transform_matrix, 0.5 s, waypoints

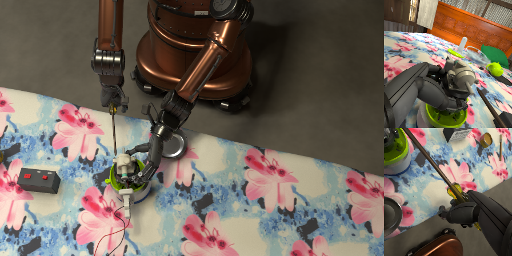R 587 -80 124, -21 49 -85, 31 -79 -53, 0, tips 26 44 97, 17 33 55, 5 33 55, -8 28 50. L 773 -6 138, 55 -76 -34, -81 -59 0, 56, tips 12 -4 104, 18 -72 105, 4 -72 105, -10 -76 102. Camera 1172 264 1273, -44 -11 -89, -25 97 1
right matrix: 0.928 0.310 -0.209 0.587 0.373 -0.787 0.491 -0.080 -0.012 -0.533 -0.846 0.124; gripper: 0.000; thumb: 0.026 0.044 0.097; index: 0.017 0.033 0.055; middle: 0.005 0.033 0.055; ring: -0.008 0.028 0.050
left matrix: 0.199 -0.808 0.554 0.773 -0.281 -0.589 -0.758 -0.006 0.939 -0.005 -0.344 0.138; gripper: 0.056; thumb: 0.012 -0.004 0.104; index: 0.018 -0.072 0.105; middle: 0.004 -0.072 0.105; ring: -0.010 -0.076 0.102

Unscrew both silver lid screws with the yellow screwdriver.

right matrix: 0.929 0.155 -0.336 0.580 0.370 -0.389 0.844 -0.059 0.000 -0.908 -0.419 0.150; thumb: 0.026 0.045 0.097; index: 0.017 0.036 0.049; middle: 0.005 0.035 0.049; ring: -0.008 0.032 0.048
left matrix: 0.200 -0.809 0.553 0.773 -0.280 -0.588 -0.759 -0.006 0.939 -0.003 -0.344 0.138; gripper: 0.041; thumb: 0.013 -0.036 0.099; index: 0.017 -0.052 0.102; middle: 0.004 -0.061 0.104; ring: -0.010 -0.071 0.103
